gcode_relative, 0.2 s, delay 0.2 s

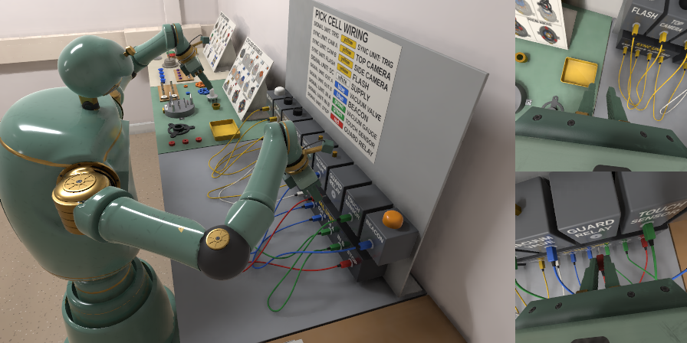R 618 -231 176, 50 0 -87, 0 -100 0, 12. L 455 382 256, 50 0 -87, 0 -100 0, 22. Camera 281 -844 742, 23 78 -58, 96 -29 0

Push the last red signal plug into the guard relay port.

T1 G91 G1 X0.7 Y-0.1 Z0.5 A0.0 B0.0 C0.0 S0.0
